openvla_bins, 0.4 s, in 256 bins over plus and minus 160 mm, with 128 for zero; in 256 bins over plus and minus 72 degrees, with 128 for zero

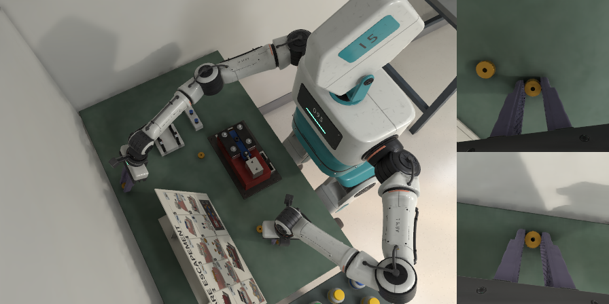R -373 120 1363, -39 58 72, -48 -79 38, 25. L 171 300 1275, 1 43 90, 100 1 -2, 25. Base. Camera 2118, -1 -42 -91

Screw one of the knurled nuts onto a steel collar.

134 115 109 128 127 126 1 128 120 110 128 128 128 1 128 128 128
